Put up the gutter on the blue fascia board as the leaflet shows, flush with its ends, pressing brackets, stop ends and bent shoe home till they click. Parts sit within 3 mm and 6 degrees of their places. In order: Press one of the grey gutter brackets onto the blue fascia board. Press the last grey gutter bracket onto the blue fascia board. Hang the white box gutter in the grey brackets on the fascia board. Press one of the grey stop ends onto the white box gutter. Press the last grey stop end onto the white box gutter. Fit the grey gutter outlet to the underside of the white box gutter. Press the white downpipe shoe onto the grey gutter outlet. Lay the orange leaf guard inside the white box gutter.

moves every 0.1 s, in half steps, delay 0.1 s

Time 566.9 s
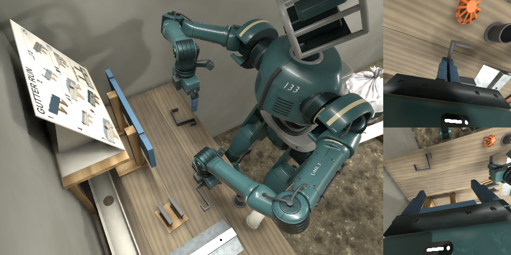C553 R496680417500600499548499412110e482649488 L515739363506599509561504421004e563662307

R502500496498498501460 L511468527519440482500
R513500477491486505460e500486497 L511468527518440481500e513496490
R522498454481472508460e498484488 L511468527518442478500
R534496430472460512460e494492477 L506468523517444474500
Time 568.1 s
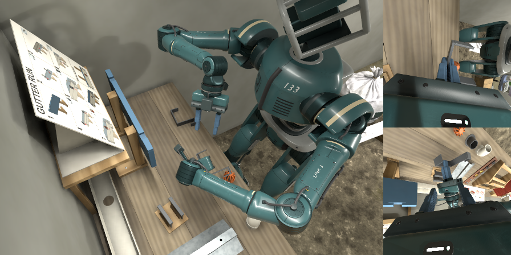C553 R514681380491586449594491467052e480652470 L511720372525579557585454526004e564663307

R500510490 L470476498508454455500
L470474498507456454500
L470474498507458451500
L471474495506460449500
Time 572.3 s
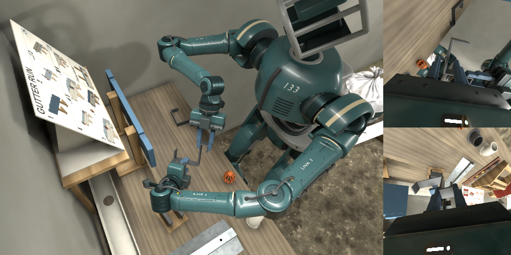C553 R512692373491585448594490468028e480660466 L496706364529552580509415552030e554664317

R458418544506544475500 L493488482
R448416554507550474500
R439422564509556473500
R430442569510556474500e508462555 L500500500
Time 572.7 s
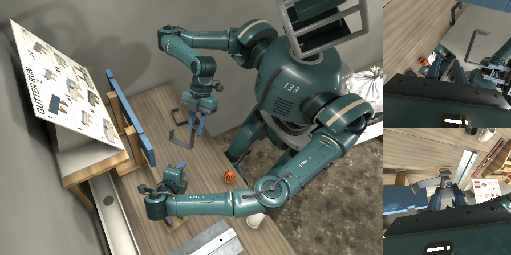C553 R504677382491588454578478442028e480652472 L494702360529552580509415552030e552663319

R420462573510556477500e511472563
R416476577509556480500e513486561
R415484580509556483500
R414486581510556484500
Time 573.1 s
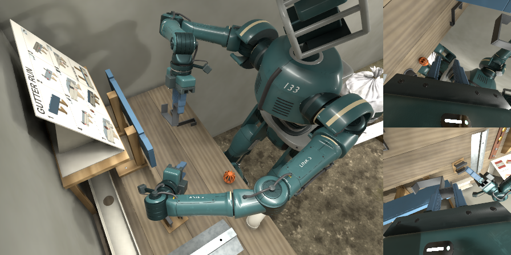C553 R488668397490593464544471415028e482647485 L494702360529552580509415552030e552663319

R414486581510556484500
R416486577510554484500
R415486580509556483500
R417486579509554483500
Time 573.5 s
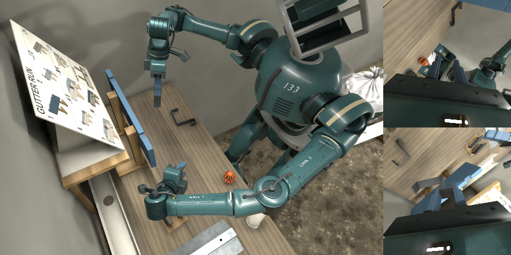C553 R469665414489596474503475403028e485646494 L494702360529552580509415552030e552662319

R417486579510554484500e512478521
R417492579510556484500e512462516
R417500582510558487500e511470514 Le500494500
R419516582511558488500e505490506
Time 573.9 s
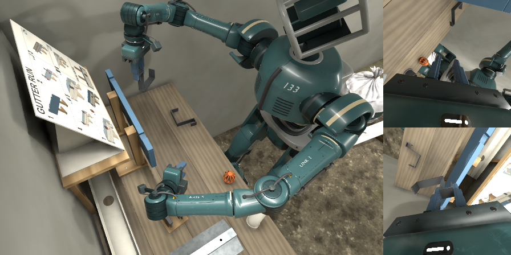C553 R452662431494599485461483409028e487641498 L494702360529552580509415552030e552663319

R425534580513558490500e500502503
R429550574512558493500
R430560573513556494500
R431558552512546496500
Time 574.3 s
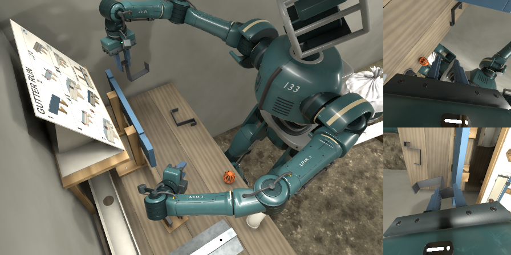C553 R436668448498600494426494433028e487641499 L494702360529552580509415552030e552661319

R432548518507528499500
R447540494504512502500
R471540490
R489534493501500502500
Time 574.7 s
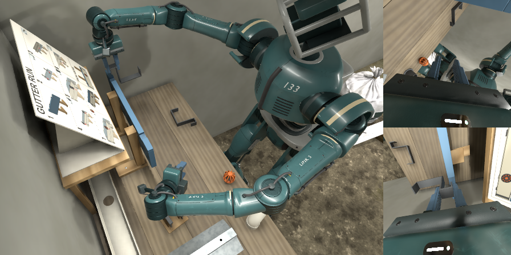C553 R423678454500600500412499452028e485643493 L494702359529552580509415552030e552661319

hold
hold
hold
hold
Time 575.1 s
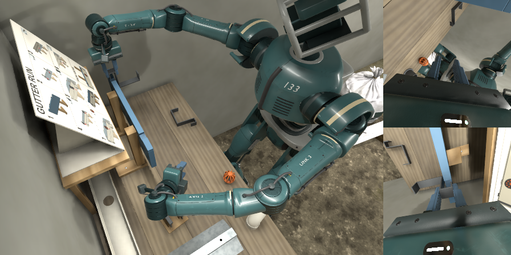C553 R421683453499600500412499452028e484645492 L494702360529552580509415552030e552661319

R500500500
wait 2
R494502502509500505500
R487506506520500512500
R488512504525500516500
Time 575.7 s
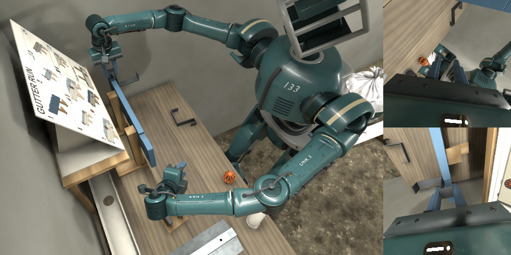C553 R421683454496600504412499452028e484644492 L494702360529552580509415552030e552661319

R491518505524500514500
R494526502515500509500
R496534501
R497534500
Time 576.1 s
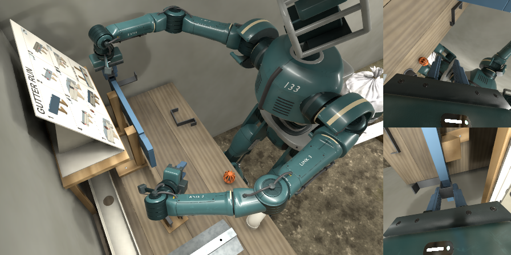C553 R419687455489598519412499452028e484645490 L495702360529552580509415552030e552661319

R500528500
R499518498
R500512497
R502506493
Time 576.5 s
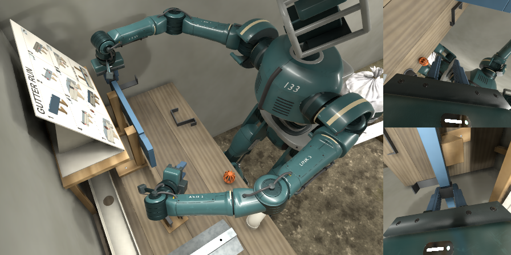C553 R419692455489598518412499452028e484647491 L494702360529552580509415552030e552661319

R504504489497500500500
R505502491489500493500
R504504492478500489500
R503506495474500487500
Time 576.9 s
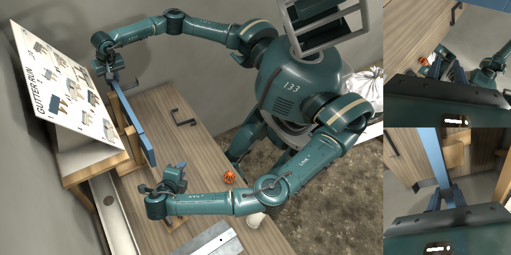C553 R420693454491599514412499452028e484648491 L494702360529552580509415552030e552661319

R500506497474498487500
hold
R500502500495500497500
hold
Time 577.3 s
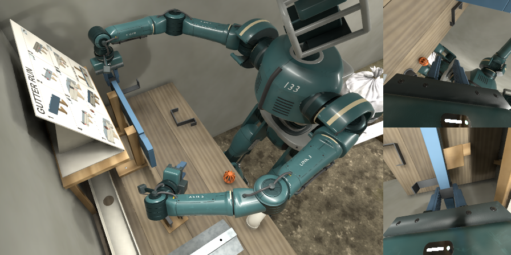C553 R420694453498600501412499452028e484649493 L494702360529552580509415552030e552661319

hold
R500506500
R500514500
R500516500
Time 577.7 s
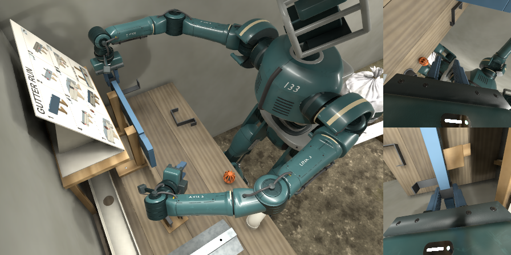C553 R420695453499600500412499452028e484649493 L494702360529552580509415552030e552661319

R500518500
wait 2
R500512500
R500508500
R500506500
hold
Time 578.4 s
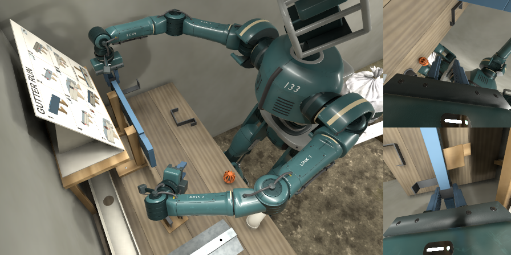C553 R420695453499600500412499452028e484650493 L495702360529552580509415552030e552662319

hold
R500500500
R500496500
R500494500
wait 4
R500498500500500500518
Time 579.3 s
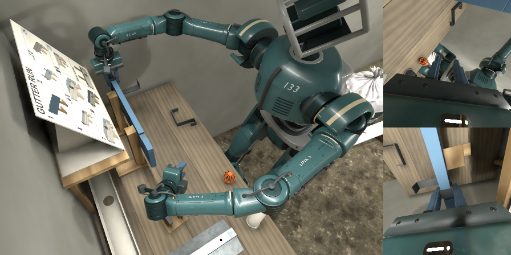C553 R420695453499600500412499452028e484650493 L494702360529552580509415552030e552661319

R500500500
hold
hold
hold
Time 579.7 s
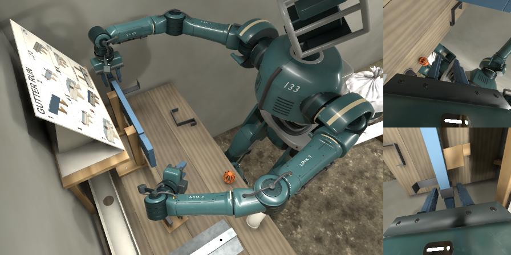C553 R420694453498600500412499452046e484649493 L494702360529552580509415552030e552661319

hold
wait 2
R500482500 L512488486490498510500
R502462499 L524472473481496521500
R513436487500496500500 L538454457469494532500
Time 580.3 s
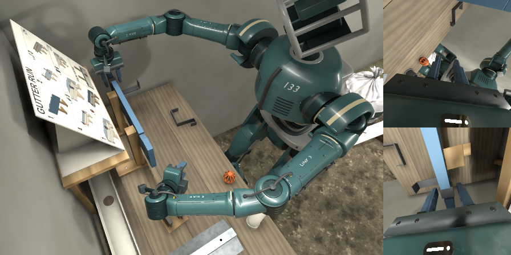C553 R420694453499600500412499452046e484649493 L495702359528555579510417554030e554660316

R528428470500492500500 L545444451464492539500
R547438450500486500500 L549436446460492542500
R563454435500482500500 L549434446458494541500
R575472427500480500500e503484500 L549434446457494539500
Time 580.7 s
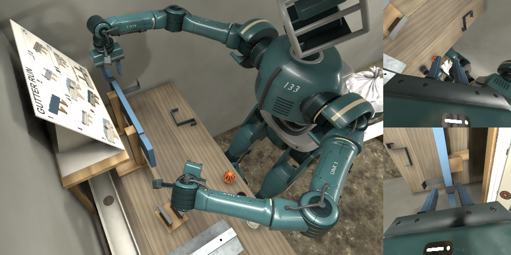C553 R425680448498600500415499447046e484644492 L504691349506577563526438574030e574646300

R580484427499480498500e500490497 L549436446456494538500
R582492427500480497500 L550436445455496536500
R582494427499480498500 L549432443455496536500
R584496426500478500500 L551432442453496535500
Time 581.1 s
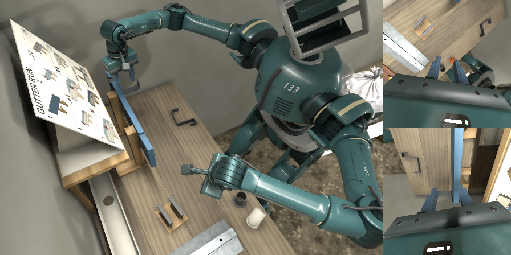C553 R441676432499600500424499435046e484642491 L514677337479591535536474590030e595635293

R584496428500480500500e497478477 L548434444455496530500
R584498428500480497500e496474470 L536446456463496524500
R581502428499480498500e494484464 L526462469474498518500
R575518427499478498500 L513480484
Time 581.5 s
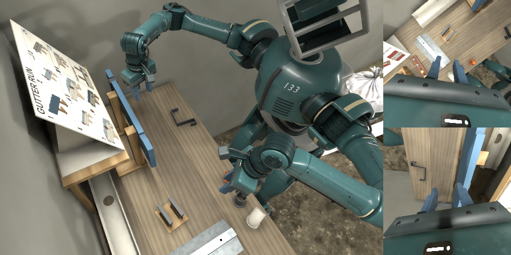C553 R459675417498600500434499425046e483639486 L524664326457590505534511593030e612632292

R572532430500478500500 L505494493497500502500
R565554433502478499500
R555570438499478498500
R546580443499480498500
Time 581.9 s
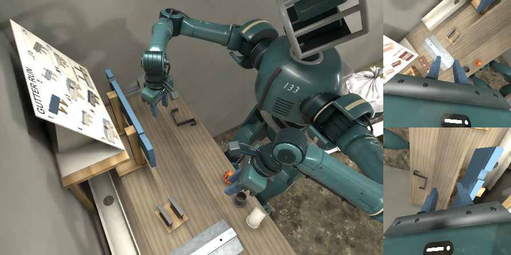C553 R475682402499600500447499415046e481640476 L526661324453588500534518592030e615633292

R541580449499482498500
R534566460500484500500
R525548470500488500500
R513524484
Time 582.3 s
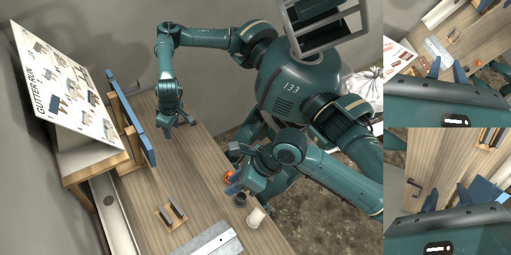C553 R484698391499600500459500409046e480648466 L526661324453589500534518593030e615633292

R505508496500498500500
R500500500
hold
hold
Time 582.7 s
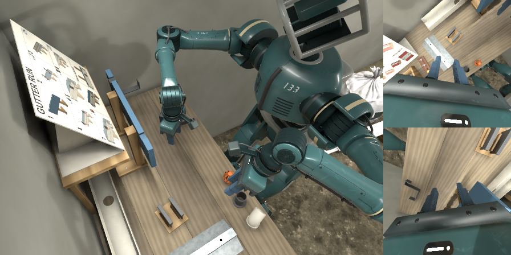C553 R485701389499600500462500408046e480649464 L526661324453589500534518593030e615633292

B499501494
B499501484
B499502472
B499503460
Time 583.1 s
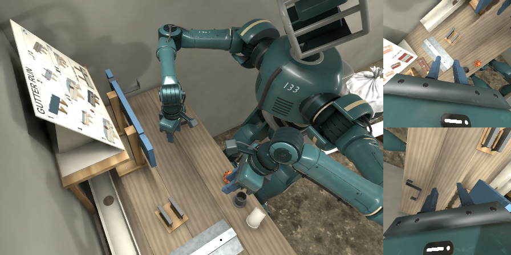C553 R485701392499600500459500409046e481649466 L523661326453588501536518591030e613633291

B498504449
B498505441
B498505433
B498506426
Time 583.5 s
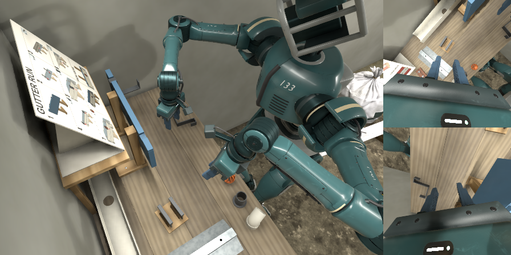C553 R483701409499600500445500416046e489649481 L511661337454589508550518585030e596633289

B498506423
B498506421
B497506419
B497506420
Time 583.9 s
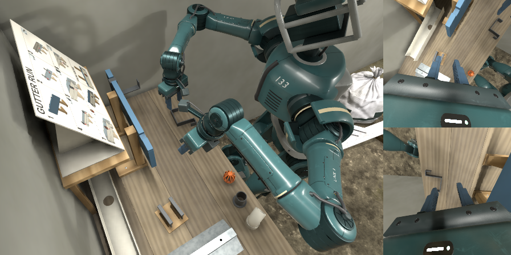C553 R484701433499600500428500431046e507649501 L495661357457589519568518571030e568633291

B497506422
B498506428
B498505435
B499504443
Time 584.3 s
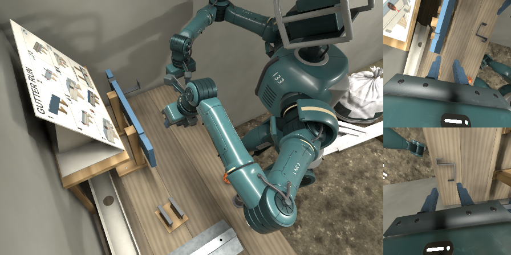C553 R491701455499600500414500448046e529649518 L485661379463589527582518555030e541633299

B499504452
B499503462
B499502474
B499501486
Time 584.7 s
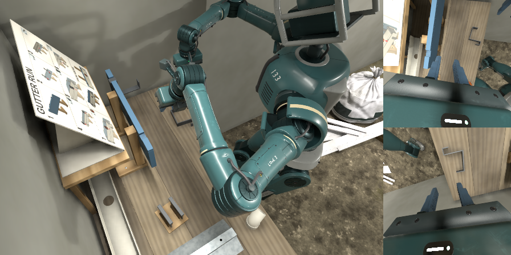C553 R498701468499600500408500460046e545649525 L481661393467589532588518543030e525633307

hold
hold
hold
hold
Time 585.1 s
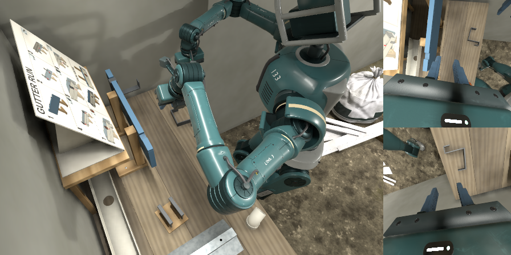C553 R499701469499600500408500461046e547649526 L481661394467589533589518542030e522633308

hold
R488520489500500500490 L506486495498496501522
R475544479 L513474490496494501500
R465568469 L508484494496494501500
R457582462 L500502500497494500500
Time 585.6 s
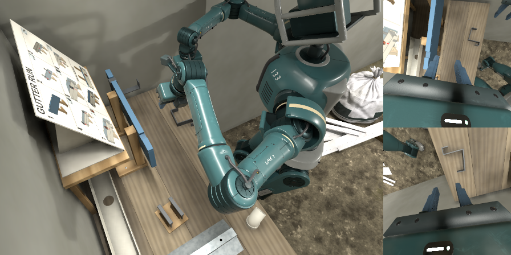C553 R496705467500600500408500461036e545651524 L482658393466589531588519544042e523632308

R452586459 L497510502497496500500
R452584459
R455584462
R461580467
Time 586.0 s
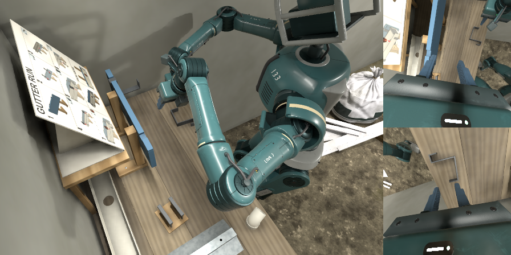C553 R487722459500600501408500461036e538660513 L482659393465589528587520546052e522631309

R474570477
R486558486500500503500
R493534495
R497512500
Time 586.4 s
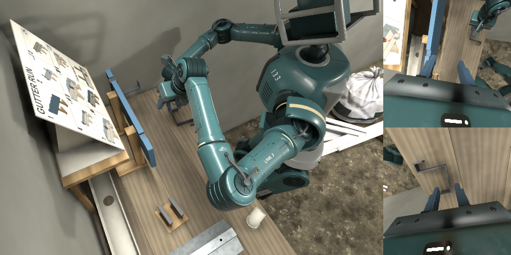C553 R481737453500600501408500461036e535668504 L482659393465589528587520546052e522631309

hold
R500500500
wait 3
R500522500
R499544498
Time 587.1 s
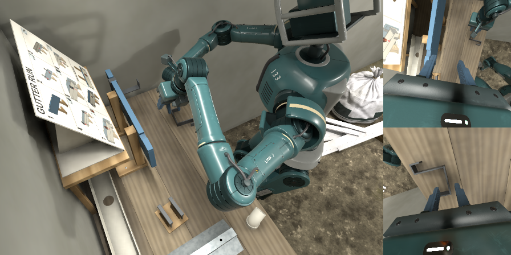C553 R481739453499600500408499461036e535668504 L482659393465589528587520546052e522631309

R499558498
R498556501
R500552500
R500542500
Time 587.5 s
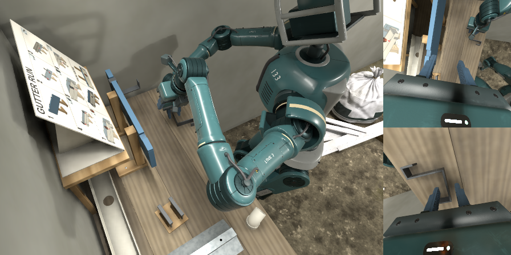C553 R480749453499600500408499462036e535674501 L482659393465589528587520546052e522631309

R500526500
hold
hold
R500498500500500500464
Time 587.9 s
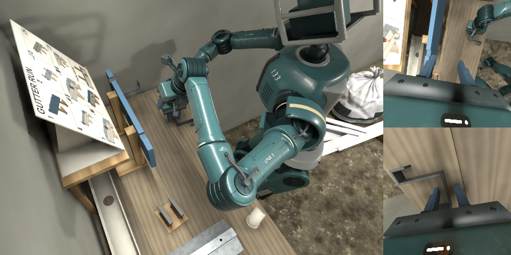C553 R480755453499600500408499461036e535677500 L482659393465589528587520546052e522631309

hold
hold
hold
hold
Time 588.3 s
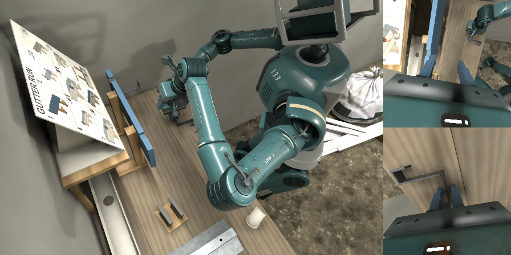C553 R480755453499600500408499461015e535677500 L482659393465589528587520546052e522631309

hold
hold
hold
R499476498
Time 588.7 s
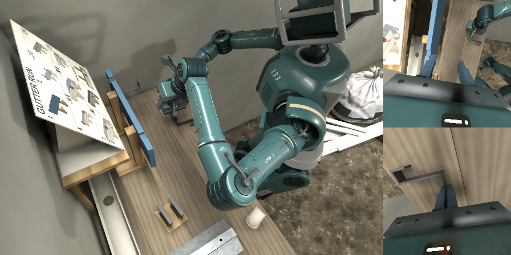C553 R480755453499600500408499461004e535677500 L482659393465589528587520546052e522631309

R500450497498500501500
R500430490495506497500
R504426479488516492500
R506426462479530483500
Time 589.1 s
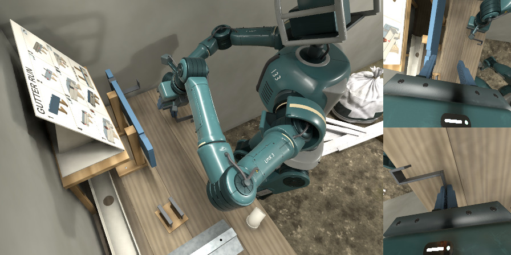C553 R480744452500600498407499464004e535673502 L482659393465589528587520546052e522631309

R506432449471540480500
R507436441467544475500
R507438438468546472500
R507436438469544468500
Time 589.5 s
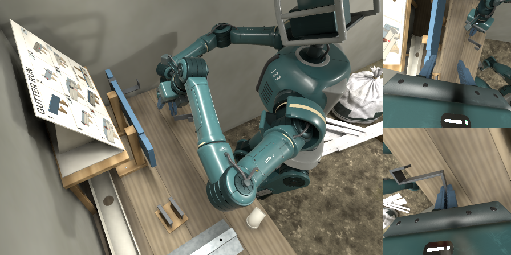C553 R482730441512596476401510491004e534670502 L482659393465589528587520546052e522631309

R507434438469544468500
R507436441471542464500
R506434439472540461500
R506432439473536460500
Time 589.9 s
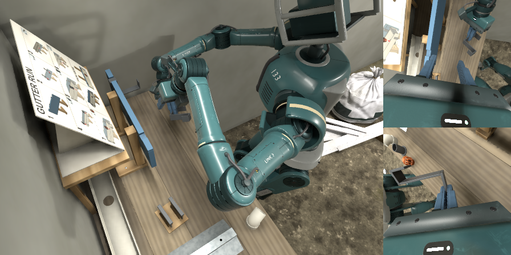C553 R483716428523584451408536518004e533670499 L482659393465589528587520546052e522631309

R505432442476536457500
R505432442477534455500
R505432442477530452500
R506432444477528452500
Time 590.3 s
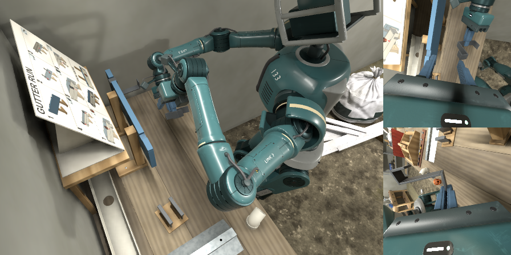C553 R485702416532565430431566530004e532671494 L482659393465589528587520546052e522631309

R505434448479526451500
R502446458483520460500
R501462469488514472500
R500480484493508485500
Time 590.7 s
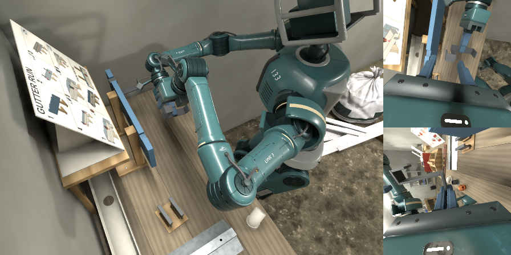C553 R485689406536543418460587529004e531672489 L482659393465589528587520546052e522631309

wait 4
R500500500
hold
hold
L494522505
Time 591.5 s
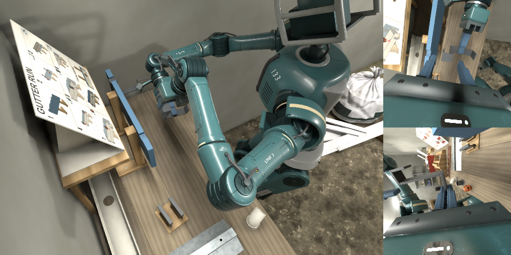C553 R486688405536540416465589528004e531673488 L482659393465589528587520546052e522631309

L486542511500498500500
L483550514
L484542512
L491526507
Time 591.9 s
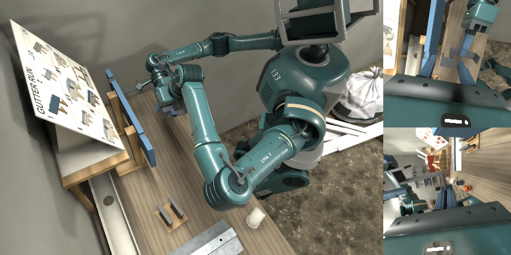C553 R486688405536540416465589528004e531673488 L479667395465589528586520547052e520633310

hold
hold
L503498500500500500460
L500500500500500500460
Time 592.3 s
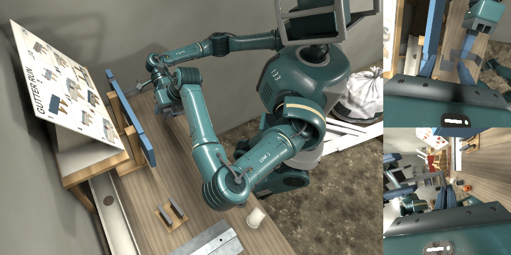C553 R486688405536540416465589528004e531673488 L479669396465589528586520547052e519634311

L500500500500500500460
L500500500500500500461
hold
hold
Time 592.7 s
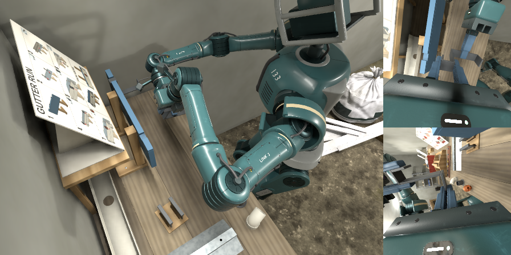C553 R486688405536540416465589528004e531673488 L479669396465589528586520547028e519634311

hold
hold
R500500500500502500526
hold
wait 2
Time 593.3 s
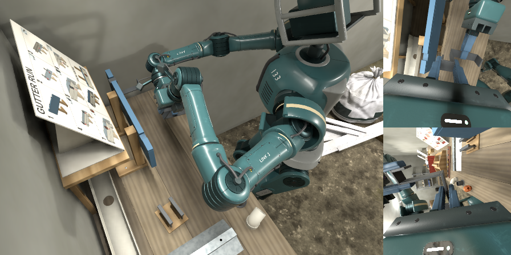C553 R486688405535540416465589528015e531673489 L479669396465589528586520547028e519634311

hold
hold
R494494512
R485484535
